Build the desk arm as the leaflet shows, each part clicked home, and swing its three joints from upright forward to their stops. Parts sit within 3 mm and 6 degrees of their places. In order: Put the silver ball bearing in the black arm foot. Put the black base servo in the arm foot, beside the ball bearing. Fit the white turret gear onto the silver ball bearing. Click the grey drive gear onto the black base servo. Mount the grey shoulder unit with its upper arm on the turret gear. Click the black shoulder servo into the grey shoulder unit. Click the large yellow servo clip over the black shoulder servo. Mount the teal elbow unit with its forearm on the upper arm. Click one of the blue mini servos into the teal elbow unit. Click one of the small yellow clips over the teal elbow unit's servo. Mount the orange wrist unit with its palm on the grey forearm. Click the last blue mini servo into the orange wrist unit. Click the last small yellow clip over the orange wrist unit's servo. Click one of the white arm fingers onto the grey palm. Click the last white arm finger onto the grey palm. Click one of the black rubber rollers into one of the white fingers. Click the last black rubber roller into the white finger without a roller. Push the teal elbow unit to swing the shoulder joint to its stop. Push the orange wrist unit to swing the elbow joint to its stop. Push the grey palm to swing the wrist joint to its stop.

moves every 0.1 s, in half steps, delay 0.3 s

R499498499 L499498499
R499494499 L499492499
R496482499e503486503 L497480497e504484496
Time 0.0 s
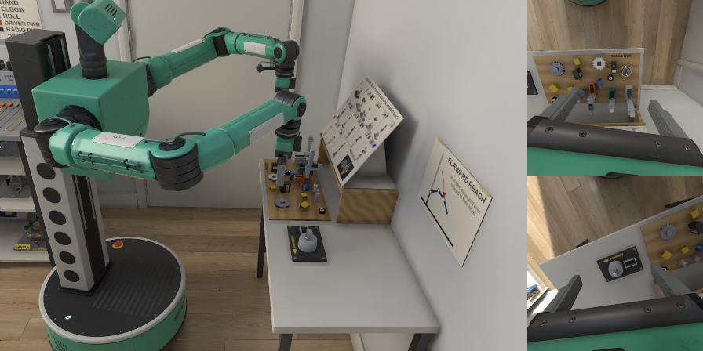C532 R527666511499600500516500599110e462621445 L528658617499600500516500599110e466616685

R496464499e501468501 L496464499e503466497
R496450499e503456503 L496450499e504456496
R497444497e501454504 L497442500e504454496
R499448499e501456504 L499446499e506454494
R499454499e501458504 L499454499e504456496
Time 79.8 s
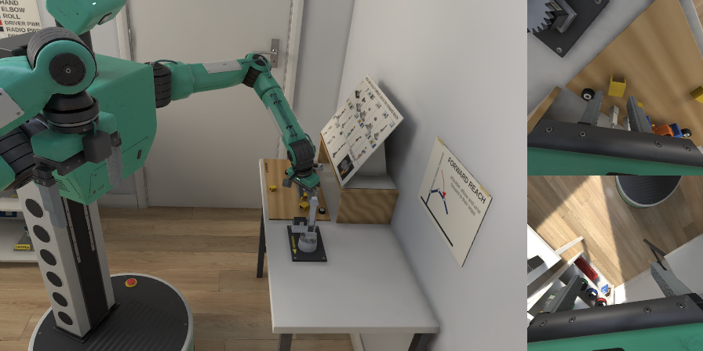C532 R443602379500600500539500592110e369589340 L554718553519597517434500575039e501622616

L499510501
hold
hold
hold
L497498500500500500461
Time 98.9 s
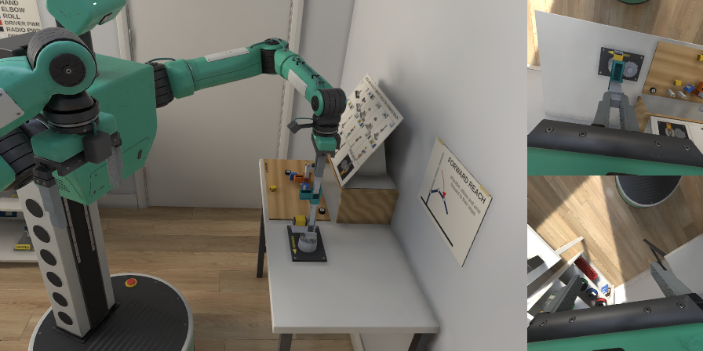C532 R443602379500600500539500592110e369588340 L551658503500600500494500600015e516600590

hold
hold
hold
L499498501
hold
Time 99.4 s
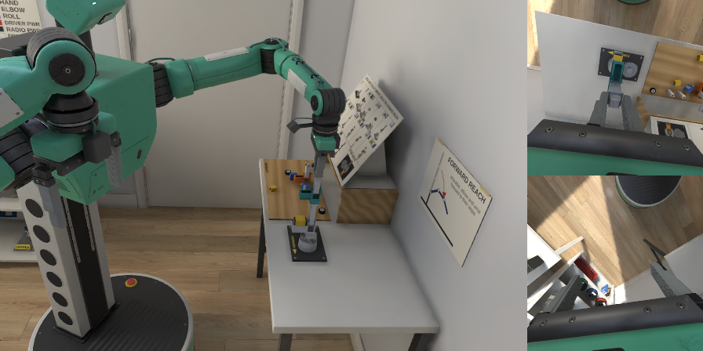C532 R443602379500600500539500592110e369588340 L551658503500600500494500600023e516600590

hold
L499478501
L497458503
L497456508
L497468523500500497500
L497488545501498496500e483496534
L494512571500498494500e471504556
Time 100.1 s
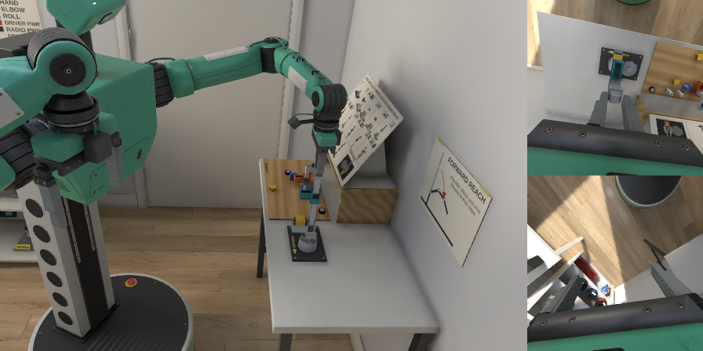C532 R443602379500600500539500592110e369588340 L551654503500600500494500600023e516599590

L494530596500496494500
L494540613500496492500
L492548620500496492500
L492552617501496493500
L491556613501496493500
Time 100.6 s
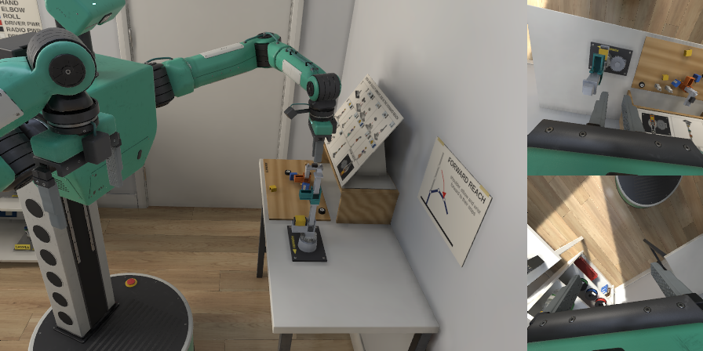C532 R443602378500600500539500592110e369589340 L550653517504600500493500600023e510599603

L491560610503496492500
L492564609503498492500
L492566609501498493500
L492570606501496493500
L492572603500496492500
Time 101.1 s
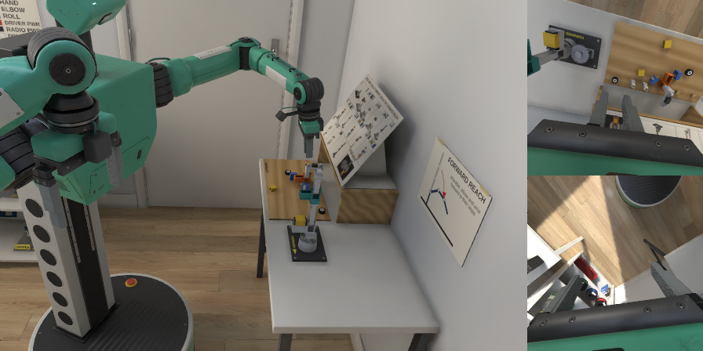C532 R443602379500600500539500592110e369589340 L549668548512599501489501599023e492610626

L492574600500496492500
L492576600501496493500
L492578598503498492500
L492578592503498492500
L492570581
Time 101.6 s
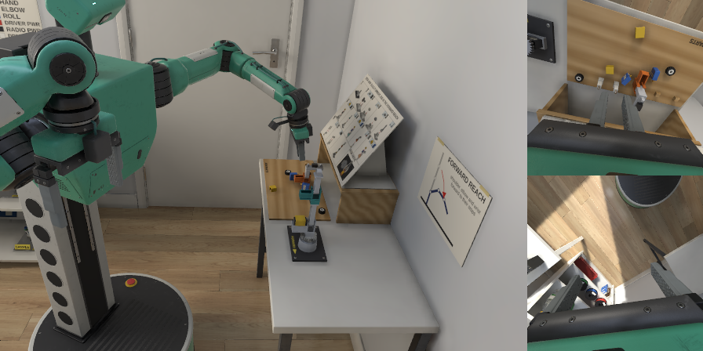C532 R443602379500600500539500592110e369589340 L548688576519598501486501599023e472617640

L495560564501498496500e479506507
L496550538
L496538518
L499520504
hold
